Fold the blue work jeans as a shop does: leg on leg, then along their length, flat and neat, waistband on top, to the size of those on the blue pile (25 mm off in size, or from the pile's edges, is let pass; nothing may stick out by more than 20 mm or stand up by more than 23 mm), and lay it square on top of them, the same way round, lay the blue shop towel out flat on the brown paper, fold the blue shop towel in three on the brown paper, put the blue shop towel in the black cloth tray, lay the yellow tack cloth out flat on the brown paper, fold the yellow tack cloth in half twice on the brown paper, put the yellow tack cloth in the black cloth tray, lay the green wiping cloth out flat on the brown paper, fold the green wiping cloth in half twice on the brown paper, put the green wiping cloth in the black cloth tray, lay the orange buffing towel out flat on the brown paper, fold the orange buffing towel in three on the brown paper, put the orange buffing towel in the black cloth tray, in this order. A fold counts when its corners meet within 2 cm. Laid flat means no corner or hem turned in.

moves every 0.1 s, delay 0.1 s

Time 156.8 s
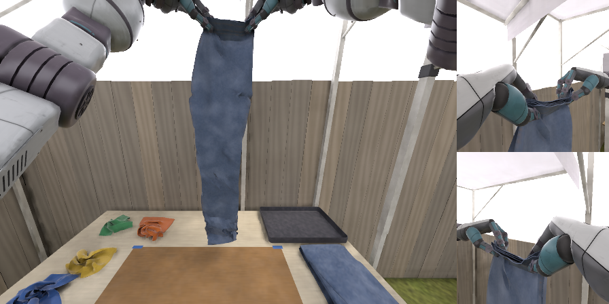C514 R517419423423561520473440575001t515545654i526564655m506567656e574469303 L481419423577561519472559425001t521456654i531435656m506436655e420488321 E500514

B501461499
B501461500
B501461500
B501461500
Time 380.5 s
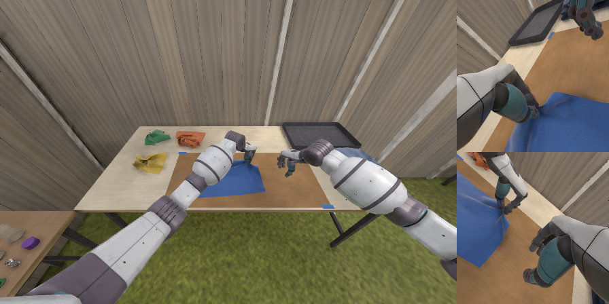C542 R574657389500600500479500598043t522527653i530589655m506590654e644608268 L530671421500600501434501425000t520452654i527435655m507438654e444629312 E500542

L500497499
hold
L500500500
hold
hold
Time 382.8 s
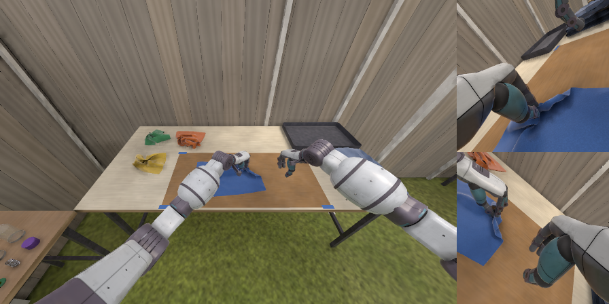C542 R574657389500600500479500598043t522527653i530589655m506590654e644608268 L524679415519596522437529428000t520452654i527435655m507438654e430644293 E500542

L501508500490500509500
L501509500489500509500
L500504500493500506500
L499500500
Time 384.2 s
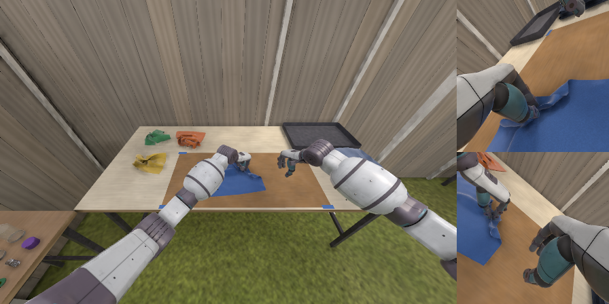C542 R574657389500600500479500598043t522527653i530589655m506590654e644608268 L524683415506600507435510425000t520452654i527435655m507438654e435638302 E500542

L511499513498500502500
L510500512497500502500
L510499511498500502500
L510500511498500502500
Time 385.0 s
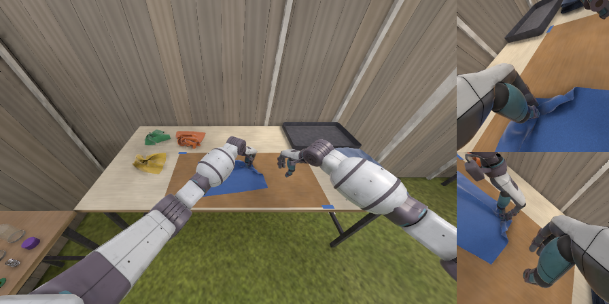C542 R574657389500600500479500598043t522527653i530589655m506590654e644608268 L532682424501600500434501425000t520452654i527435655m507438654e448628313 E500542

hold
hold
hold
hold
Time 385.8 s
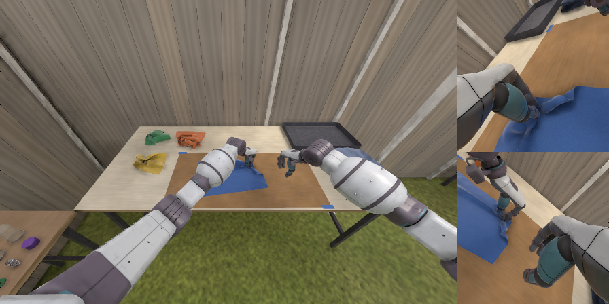C542 R574657389500600500479500598043t522527653i530589655m506590654e644608268 L532684425501600501434501425000t520452654i527435655m507438654e449629313 E500542

L498503498
L496502495
L494503494
L494502494
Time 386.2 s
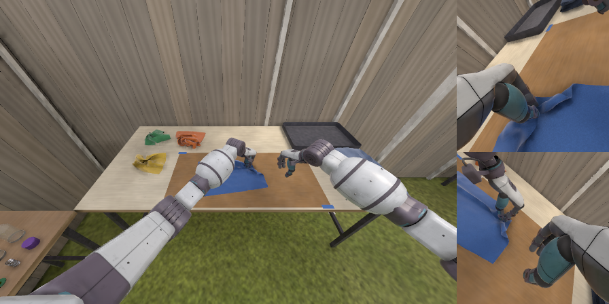C542 R574657389500600500479500598043t522527653i530589655m506590654e644608268 L531684423501600501434501425000t520452654i527435655m507438654e448629312 E500542

L494502493
L494502493
L494502494
L494503494
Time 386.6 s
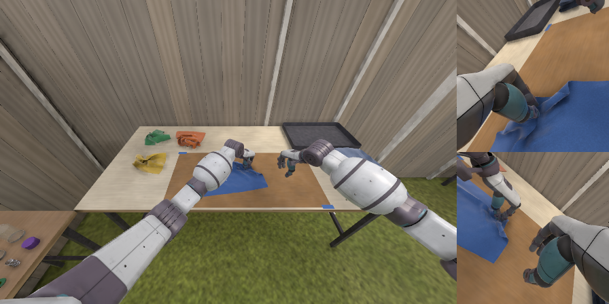C542 R574657389500600500479500598043t522527653i530589655m506590654e644608268 L529684421501600501434501425000t520452654i527435655m507438654e445632310 E500542

L495503494
L495502495
L496502497
hold
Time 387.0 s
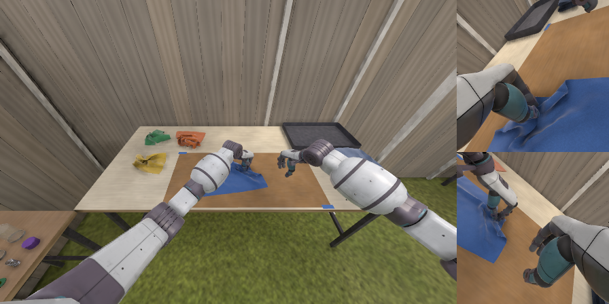C542 R574657389500600500479500598043t522527653i530589655m506590654e644608268 L527684418501600501434501425000t520452654i527435655m507438654e442633308 E500542

hold
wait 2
R499501504506497502500t500502500i500497500m500497500 L500499500
R497502507512495504500t499500500i500499500m499500500 L501496501
R497503507514494505500t500506499i500495499m500498499 L502493502
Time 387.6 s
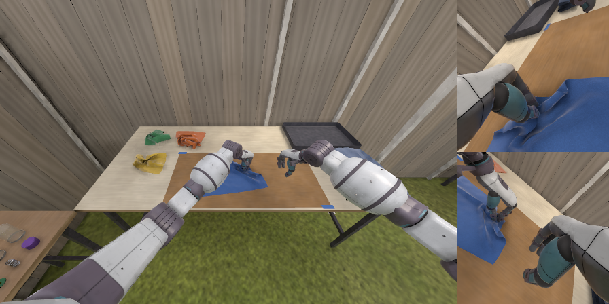C542 R574657390499600503478496597042t522527653i530589655m506590654e645608267 L527684418501600501434501425000t520452654i527435655m507438654e442634307 E500542

R498503507514494505500t500500501i500498500m500499500 L502490502
R499503507514494505500t500499500i500499500m500500501 L502491501
R498504506514494505500t500505499i500496499m500498500 L501493501
R498504507515494505500t500501500i500499500m500499500 L501492502
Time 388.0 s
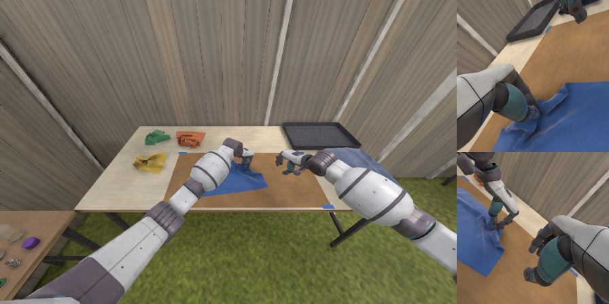C542 R572658394491597523470475592038t521529653i530586655m506588654e646610260 L528680419501600501434501425000t520452654i527435655m507438654e442633309 E500542

R498504507515494505500 L501491502
R497505508514494505500t500505500i500497500m500498500 L502491501
R496507509514494506500t500500501i500501500m500499500 L502491501
R494511511513494507500t500502500i500499500 L501488502
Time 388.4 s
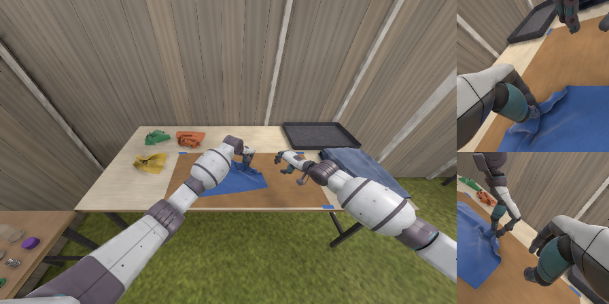C542 R571659398481589542464454581034t521531653i530584654m506587654e646612255 L528677420501600501434501425000t520452654i527435655m507438654e442632310 E500542

R492514512513495508500t500497500i500503500m500499500 L501487502
R491515513513495508500 L501486502
R491516513513495508500 L502486501
R492515514513495508500 L502485502
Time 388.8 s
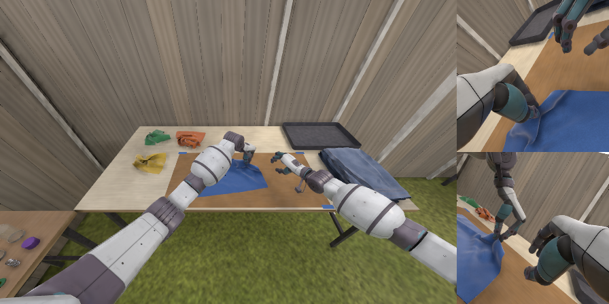C542 R567664404468576556464435567034t521531653i530585654m506585654e645612259 L529671420501600501434501425000t520452654i527435655m507438654e442630311 E500542

R491517513513495508500 L502486501
R490516513513495507500 L502486501
R490515512512495507500 L502488502
R494509508507497504500 L501492502
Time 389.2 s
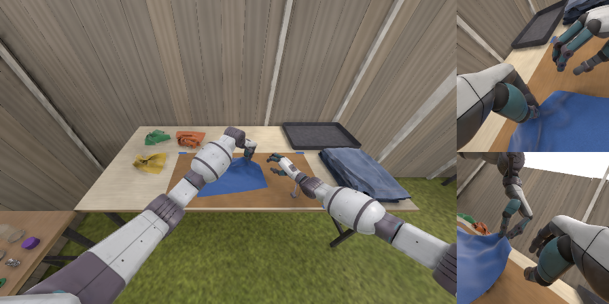C542 R562669410455559567468419550035t521530653i530586654m506585654e640614269 L530665421501600501434501425000t520452654i527435655m507438654e442628313 E500542

R498503503502499501500
L500499499
R500500499
hold
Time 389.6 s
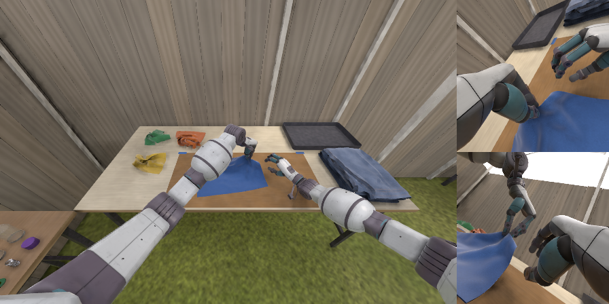C542 R561671412451553569469415543035t521530653i530586654m506585654e636616272 L530662421501600501434501425000t520452654i527435655m507438654e443627314 E500542

hold
hold
R502499497500498500500 L499498498503505496500
R505498495500496500500 L497495495506509492500
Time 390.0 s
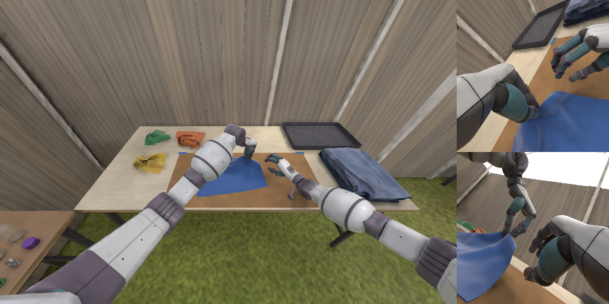C542 R561671412451553569469415544035t521530653i530586654m506585654e636616272 L530663421501600501434501425000t520452654i527435655m507438654e443627314 E500542

R506498494500495500500 L495495493508510491500
R506498494500495500500 L496496493508511490500
R506499494500495500500 L497497494507511489500
R506498495500494500500 L497496495507510489500
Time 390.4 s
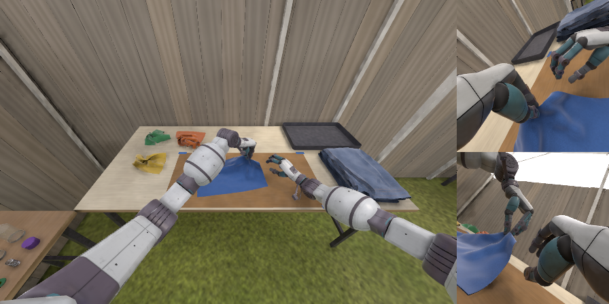C542 R563671410447553566467415541035t521530653i530586654m506585654e639612273 L529660419514598511425518436000t520452654i527435655m507438654e435632309 E500542

R506498495500494500500 L497496495508510490500e477502494
R506498495500495500500 L497497494507511490500e473497498
R504499494500495500500 L496497495506511489500
R503498494500495500500 L496499494506510488500
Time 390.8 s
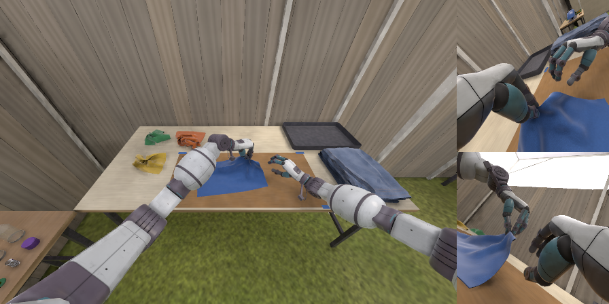C542 R565670407442553562463415538035t521530653i530586654m506585654e641608275 L529658417531593518420536452000t520452654i527435655m507438654e426633306 E500542

R503498494499495500500 L498500494505510487500
R502498494499495500500 L498500494504509486500
R501497495500494500500 L498501494504509486500
R500498495500494501500 L498502494504509487500
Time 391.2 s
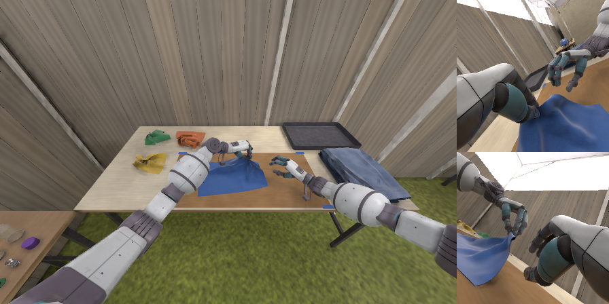C542 R566669404438553557461415536035t521530653i530586654m506585654e642605276 L528657414550584520423554467000t520452654i527436655m507438654e424637301 E500542

R500498495500495500500 L498502494504509487500
R500498494500495500500 L498502494504509487500
R501496494500495500500 L499501494504510487500
R501498495499495500500 L499501495504509488500
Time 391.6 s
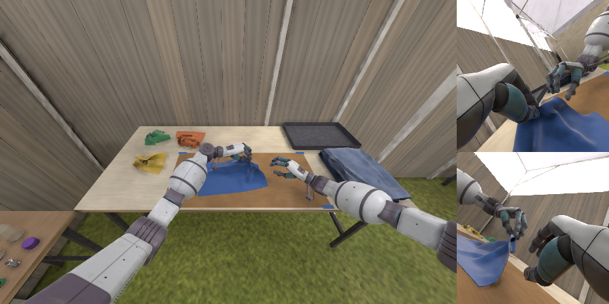C542 R566667401433553552458415532035t521530653i530586654m506585654e643603277 L528657411568571517431570481000t520453654i527436655m507438654e430640298 E500542

R500499497 L500500497502505492500
L500501499500502497500
hold
hold
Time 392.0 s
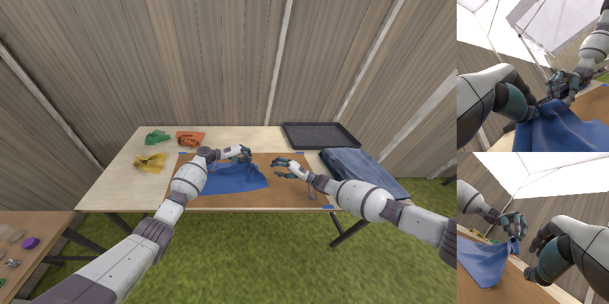C542 R566667399431553549457415531035t521530653i530586654m506585654e643601278 L528656410578562514439579489000t520453654i527436655m507438654e434641298 E500542

hold
hold
hold
R501498500499500498500 L502503504498496506500
R501496499498501497500 L504506508496491511500
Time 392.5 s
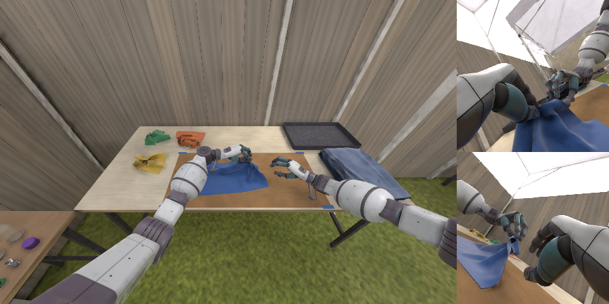C542 R566667400431553549457415531035t521530653i530586654m506585654e643601278 L528656410577562513439579489000t520453654i527436655m507438654e434640299 E500542

R502495498497501496500 L505505509496489512500e484497500
R502497498497501496500 L505507508496489512500
R502495499498502496500 L505506508496489513500
R502495499497502496500 L505507509495489513500
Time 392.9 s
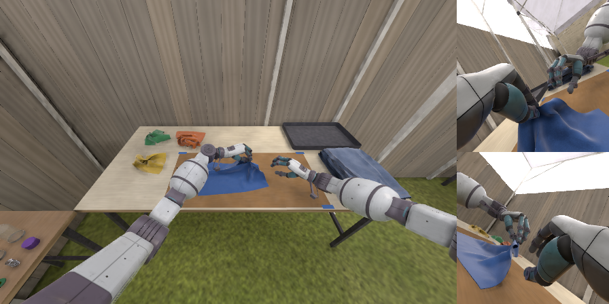C542 R567665399434559548453419535035t521530653i530586654m506585654e646597277 L529660414563575519429566475000t520452654i527436655m507438654e429639300 E500542

R503495499497501496500 L505506510495489512500
R502495499497501496500 L506507509496489512500
R502496499496502495500 L505508508496489513500
R501494500496502495500 L504508506495489513500
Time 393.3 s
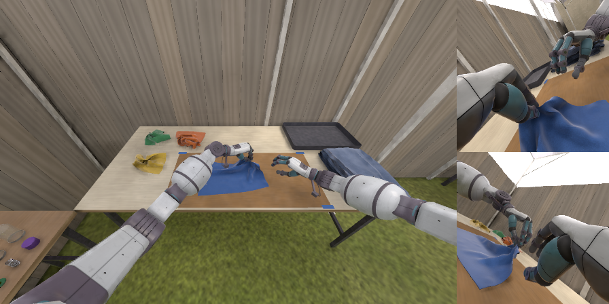C542 R568664399439565546449424540035t521530653i530586654m506585654e649593276 L531664418545587521424549458000t520452654i527435655m507438654e426635303 E500542

R500494500495502494500 L503509503493489512500
R500494500494502492500 L501512500492490511500
R498493501494501492500 L500513499493490510500
R498493501494501492500 L499511498494491509500
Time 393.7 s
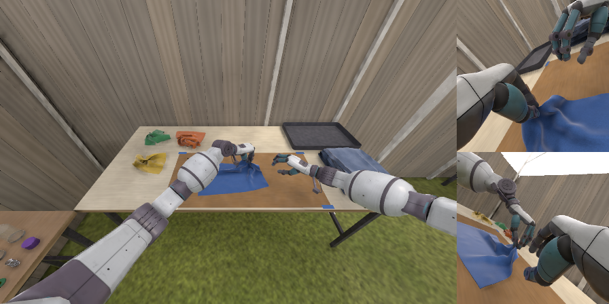C542 R568662399448573543443432547035t521530653i530586654m506585654e652586275 L531669419525595517424530442000t520452654i527435655m507438654e429633307 E500542

R498494500494501493500 L495509494497494506500
R497494500495500495500 L491506491499497503500
R495496500496500495500 L489507489500498501500
R495496501496500495500 L489506490500498500500
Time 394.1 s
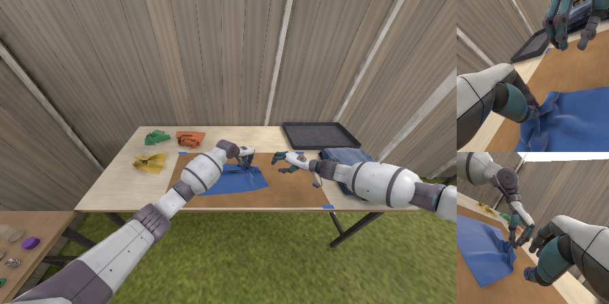C542 R568660398456582537438442553035t521530653i530586654m506585654e653578278 L529673417515598514428520434000t520452654i527435655m507438654e430634306 E500542

R496496501496500495500 L490506490500498500500
R496496501496500495500 L490506490500498500500
R496497501496500496500 L490506489
R496496501496500496500 L490504489500499500500
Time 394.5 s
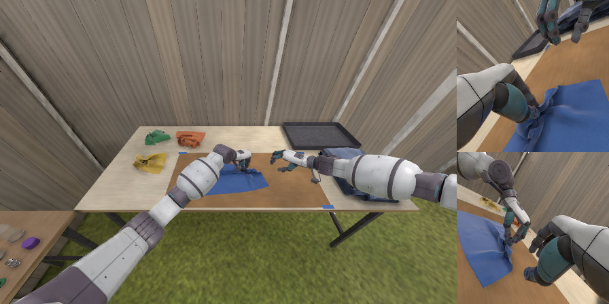C542 R566659399462587533434450556035t521530653i530586654m506585654e653571283 L524676412514598514430520431000t520452654i527435655m507438654e425638301 E500542

R496497502496499495500 L489504489
R496497502496499495500 L489504489
R496498502496500496500 L489504489
R496498502496500496500 L490504489
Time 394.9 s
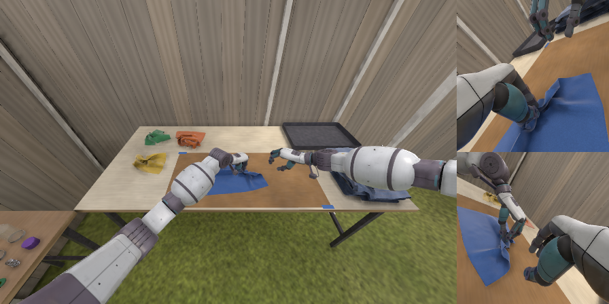C542 R565657399468591527431458558035t521530653i530586654m506585654e652562288 L519677408514598515431521431000t520452654i527435655m507438654e420640296 E500542

R496497502496500496500 L489504490
R497497503497500496500 L490503490
R498499501498500497500 L494502493
hold
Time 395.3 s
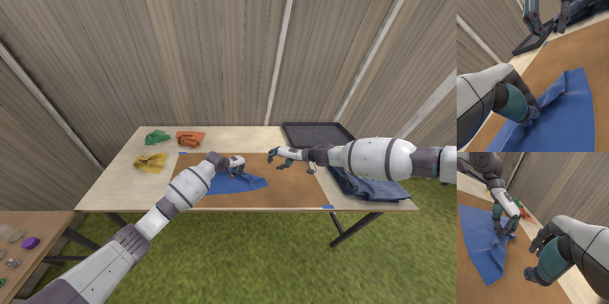C542 R563656400473593523429464560035t521530653i530586654m506585654e649554294 L515679403514598515431521431000t520452654i527435655m507438654e415642292 E500542

hold
hold
R500500501
hold
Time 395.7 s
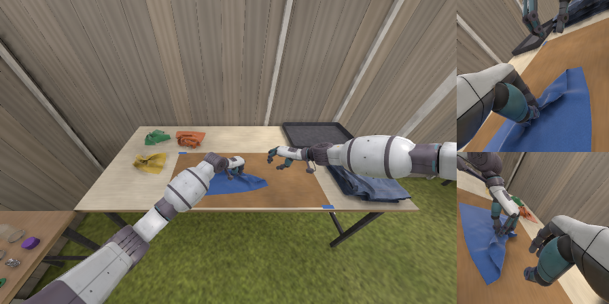C542 R563656400474594522428466561035t521530653i530586654m506585654e648553295 L514679402514598515431520431000t520452654i527435655m507438654e415642291 E500542

hold
R499500500
hold
hold
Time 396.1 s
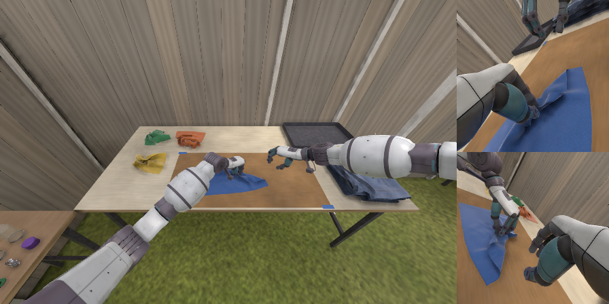C542 R563656400474594522428466561035t521530653i530586654m506585654e648553295 L514679402514598515431520431000t520452654i527435655m507438654e415642291 E500542

hold
L506500506499500501500
L511499513498500502500
L514498516497500503500
L514499515497500503500
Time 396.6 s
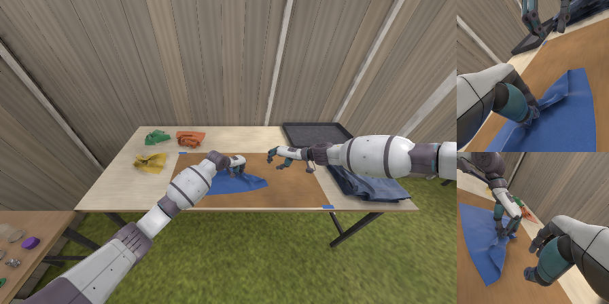C542 R563656400474594522428466561035t521530653i530586654m506585654e648553295 L517679405513598513430519431000t520452654i527435655m507438654e418640295 E500542

L513498515497500503500
L513498515497500503500
L513500515498500503500
L513502514498500503500
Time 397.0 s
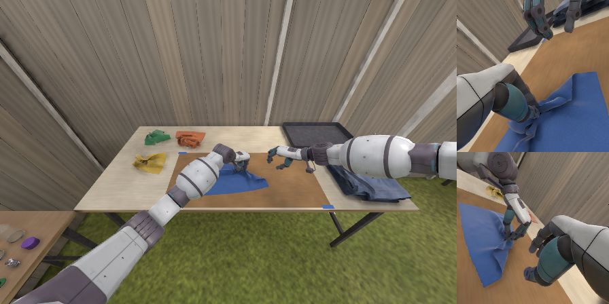C542 R563656400474594522428466561035t521530653i530586654m506585654e648553295 L522678412509599508430512430000t520452654i527435655m507438654e426636303 E500542

L512505514498500503500
L511506515498500503500
L512507515498499503500
L511506513498499502500
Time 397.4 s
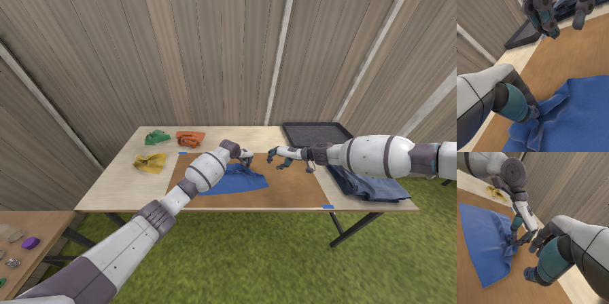C542 R563656400474594522428466561035t521530653i530586654m506585654e648553295 L528680418504600504429506430000t520452654i527435655m507438654e435631310 E500542

L507503508499500501500
hold
hold
hold
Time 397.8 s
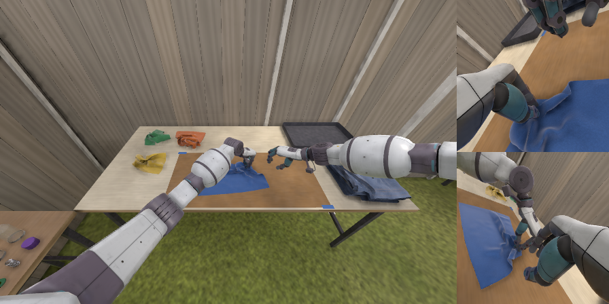C542 R563657400474594522428466561035t521530653i530586654m506585654e648553295 L531682421502600502429503429000t520452654i527435655m507438654e441628313 E500542

L500500500
hold
L501501500
hold
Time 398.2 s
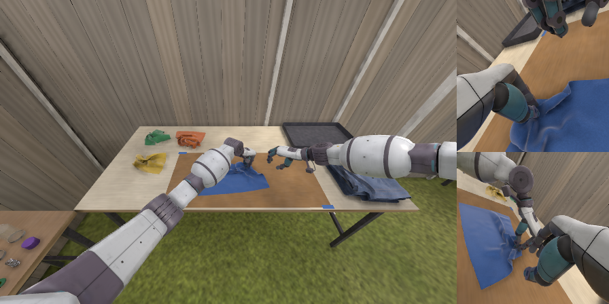C542 R563656400474594522428466561035t521530653i530586654m506585654e648553295 L531682421502600502429503429000t520452654i527435655m507438654e441628313 E500542

hold
hold
L501500501t504474490i502518493m500505497
Lt502493496i502501498m499492499
L501500502t501514499i502484500m499475502
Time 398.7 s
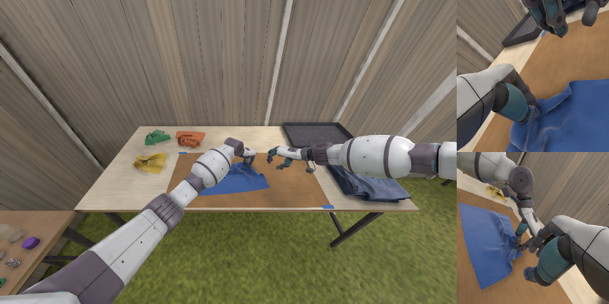C542 R563656400474594522428466561035t521530653i530586654m506585654e648553295 L531682422502600502429503429000t521452654i529435656m506437655e442628313 E500542

L501500502t500521499i500479500m500480500
L502500501t500526500i500476499
Lt500514500i500486499m500491499
L501501501t500505500i500495499
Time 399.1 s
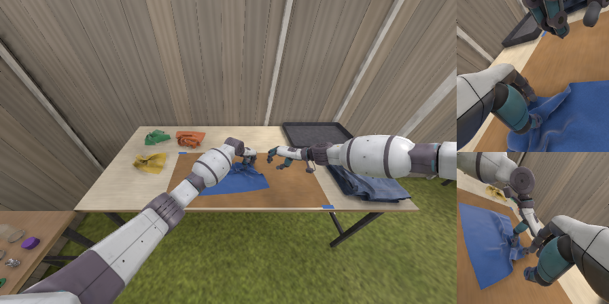C542 R563656400474594522428466561035t521530653i530586654m506585654e648553295 L532682422502600502429503429037t521472653i530413655m506417654e442628313 E500542

hold
L501500501
L501499501t500499500
L501494501
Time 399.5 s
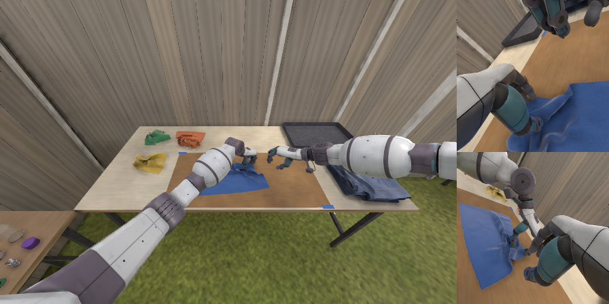C542 R563656400474594522428466561035t521530653i530586654m506585654e648553295 L532682423502600502429503429044t521474653i530410654m506410654e443627314 E500542

L500489501
L500486500
L500487500
R500500500 L500492500
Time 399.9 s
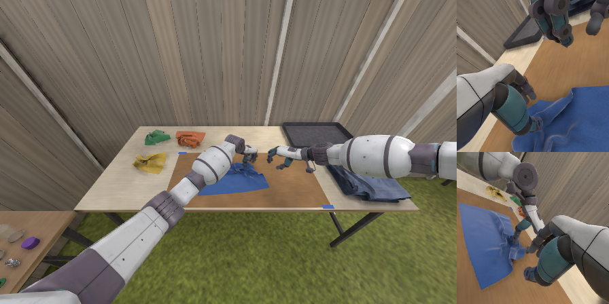C542 R563656400474594522428466561035t521530653i530586654m506585654e648553295 L532678423502600503429504429043t522474653i530410654m506410654e442626314 E500542

L500497500
hold
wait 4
L499500500
hold
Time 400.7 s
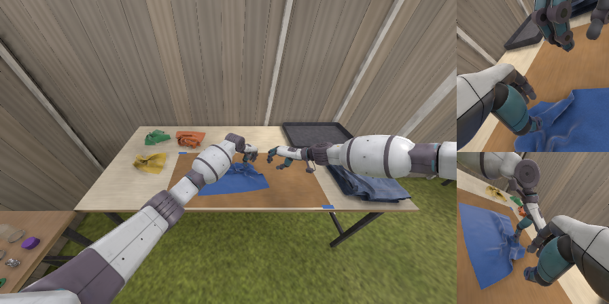C542 R563656400474594522428466561035t521530653i530586654m506585654e648553295 L532676423502600502429503429043t522474653i530410654m506410654e442626315 E500542

hold
hold
L484493492500504501500
L467487485499507501500
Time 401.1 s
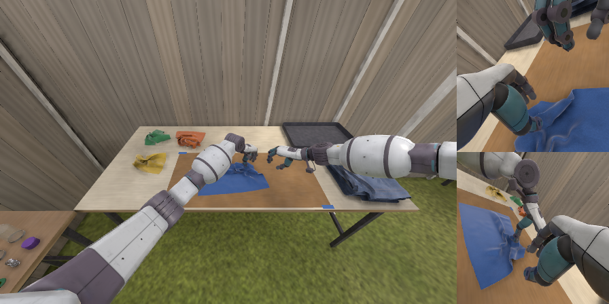C542 R563656400474594522428466561035t521530653i530586654m506585654e648553295 L531676422502600502429503430043t522474653i530410654m506410655e442626315 E500542

L459484483499508500500
L460483483499509500500
L461483484498509501500
L461484484498509501500
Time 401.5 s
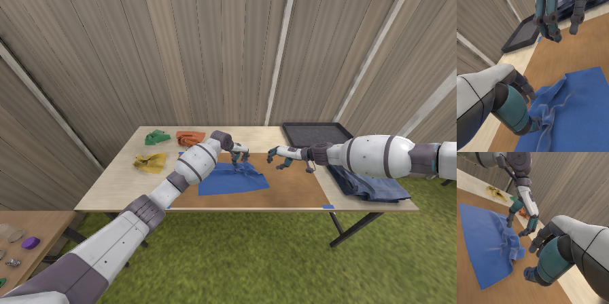C542 R563656400474594522428466561035t521530653i530586654m506585654e649553295 L514669415501600502421502439043t522474653i530410654m506410655e426628311 E500542

L461484484498509501500
L461485483498509501500
L460488482498510501500
L459493480498510500500
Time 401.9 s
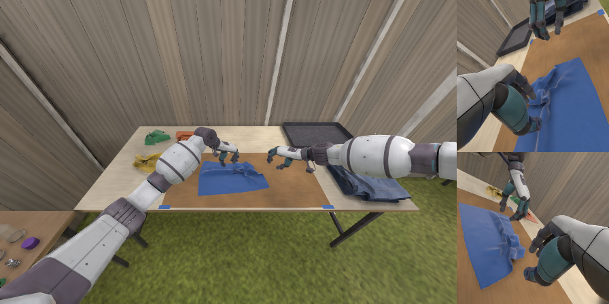C542 R563656400474594522428466561035t521530653i530586654m506585654e648553295 L497662408500600501413500451043t521474653i530410654m506410655e410626308 E500542

L459495480498509500500
L459495480499509500500e465493486
L459494480499509500500
L459494480499509500500
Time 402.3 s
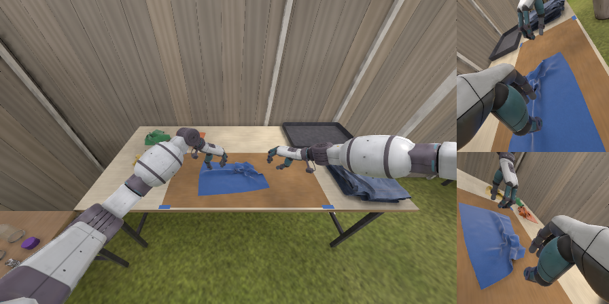C542 R563656400474594522428466561035t521530653i530586654m506585654e648553295 L479660399500600501407500463043t521474653i530410654m506410655e395624301 E500542

L460494479499509500500
L460495479498509500500
L459494480498509500500
L462495481499509500500
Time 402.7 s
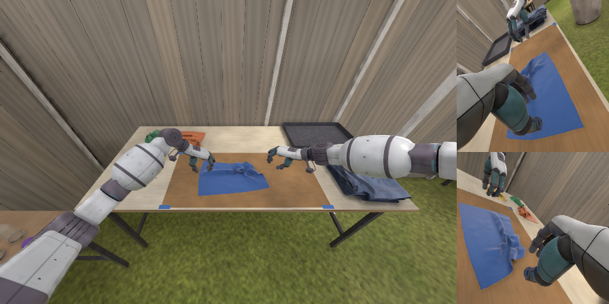C542 R563656400474594522428466561035t521530653i530586654m506585654e648553295 L462657391500600501403500476043t521474653i530410654m506410655e381621294 E500542

L477497488499506500500
L492499496
L499500500
hold
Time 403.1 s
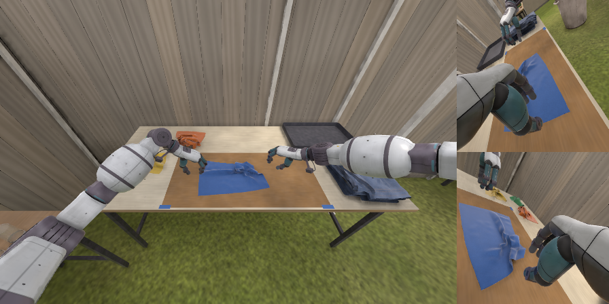C542 R563656400474594522428466561035t521530653i530586654m506585654e648553295 L454656386500600500401500483043t521474653i530410654m506410654e374619289 E500542

hold
R498499501
R496497504501501500500
R493495507502501500500
